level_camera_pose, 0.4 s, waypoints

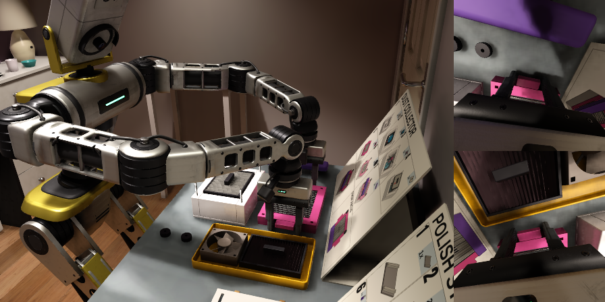R 101 535 719, 0 100 0, -94 0 35, 52. L 175 532 908, 0 100 0, 94 0 -35, 52. Base. Camera 1351, -2 43 90, 100 6 0
R525634430500600500406500535052 L544633477500600500594500465052 B500500500

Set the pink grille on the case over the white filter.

R525634430500600500406500535036 L544633477500600500594500465044
